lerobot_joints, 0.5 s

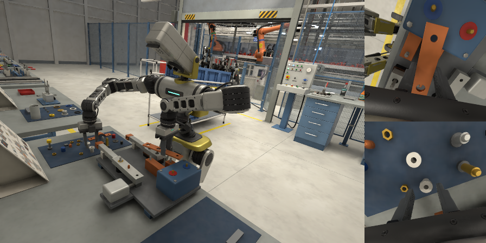R joints 60 70 -76 110 -104 81 -35, 385 -326 59, 0 0 -100, -97 26 0, 44. L joints 112 39 -113 138 -85 72 14, 276 125 160, 0 1 -100, 99 16 0, 33. Torso joints 426. Base. Camera 865 646 588, -75 -57 -34, -63 77 10
{"right_j1.pos": 60.1, "right_j2.pos": 69.6, "right_j3.pos": -75.7, "right_j4.pos": 110.3, "right_j5.pos": -104.4, "right_j6.pos": 80.8, "right_j7.pos": -34.5, "right_grip.pos": 40, "left_j1.pos": 111.8, "left_j2.pos": 39.3, "left_j3.pos": -113.4, "left_j4.pos": 138.1, "left_j5.pos": -85.4, "left_j6.pos": 72.3, "left_j7.pos": 13.7, "left_grip.pos": 30, "t1.pos": 426.1, "forward.pos": 0.0, "left.pos": 0.0, "turn_left.pos": 0.0}

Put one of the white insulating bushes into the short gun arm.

{"right_j1.pos": 60.2, "right_j2.pos": 69.7, "right_j3.pos": -75.7, "right_j4.pos": 110.4, "right_j5.pos": -104.3, "right_j6.pos": 80.9, "right_j7.pos": -34.5, "right_grip.pos": 40, "left_j1.pos": 106.1, "left_j2.pos": 19.4, "left_j3.pos": -111.8, "left_j4.pos": 138.7, "left_j5.pos": -91.5, "left_j6.pos": 68.2, "left_j7.pos": 21.4, "left_grip.pos": 0, "t1.pos": 425.2, "forward.pos": 0.0, "left.pos": 0.0, "turn_left.pos": 0.0}
